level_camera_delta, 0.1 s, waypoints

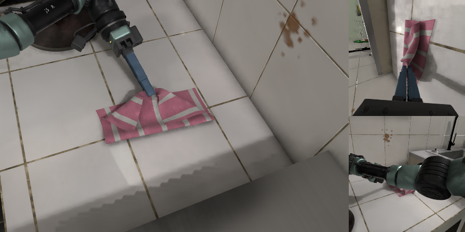R -10 515 410, 53 53 -66, -18 83 53, 2. Camera 559, 7 83 56, 100 -9 0

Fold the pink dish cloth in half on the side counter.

R504489490497500499498
